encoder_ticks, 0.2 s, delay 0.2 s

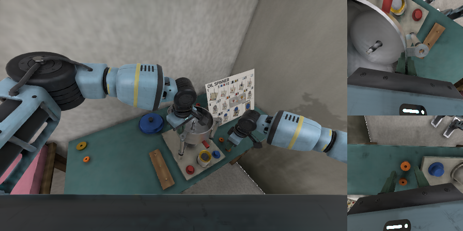R joints 84 55 -92 98 73 -71 4, 457 -315 55, 0 1 -100, -68 74 0, 47. L joints 116 6 -106 91 98 -74 121, 441 -31 210, 0 0 -100, -63 78 0, 3. Torso joints 475. Base. Camera 146 0 634, 67 0 -74, 0 -100 0
3001,2669,1007,3164,2881,1236,2091,47,3365,2119,837,3079,3166,1202,3427,3,475,0,0,2048

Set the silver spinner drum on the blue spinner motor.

3001,2669,1006,3164,2880,1236,2092,47,3358,2124,833,3087,3153,1214,3433,0,475,0,0,2048
